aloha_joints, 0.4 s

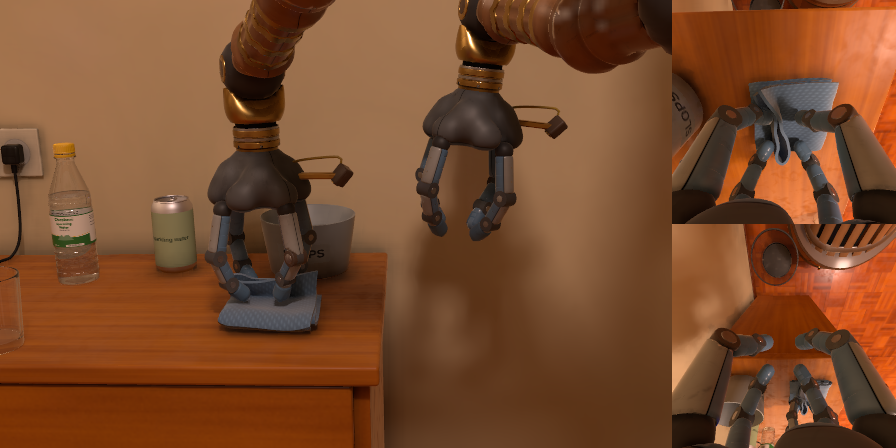R joints -73 53 130 136 -29 -92 -120, 385 -321 110, 14 0 -99, 70 70 10, 50, tips 0 -35 179, 35 0 179, 0 35 179, -35 0 179. L joints -17 65 -96 46 75 -69 21, 645 -252 46, 0 0 -100, -69 72 0, 51, tips 0 35 179, 36 0 179, 0 -35 179, -36 0 179. Torso joints 504. Camera 456 726 369, 9 -97 -24, -100 -9 -3
[-0.294, 1.135, -1.673, 0.800, 1.314, -1.197, 0.361, 0.26, 0.000, 0.035, 0.179, 0.036, 0.000, 0.179, 0.000, -0.035, 0.179, -0.036, 0.000, 0.179, -1.266, 0.922, 2.274, 2.378, -0.513, -1.614, -2.090, 0.26, 0.000, -0.035, 0.179, 0.035, 0.000, 0.179, 0.000, 0.035, 0.179, -0.035, 0.000, 0.179, 0.504]

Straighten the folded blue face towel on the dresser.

[-0.207, 1.143, -1.678, 0.938, 1.313, -1.114, 0.398, 0.26, 0.000, 0.035, 0.179, 0.035, 0.000, 0.179, 0.000, -0.035, 0.179, -0.035, 0.000, 0.179, -1.267, 0.922, 2.275, 2.377, -0.513, -1.613, -2.090, 0.26, 0.000, -0.035, 0.179, 0.035, 0.000, 0.179, 0.000, 0.035, 0.179, -0.035, 0.000, 0.179, 0.505]
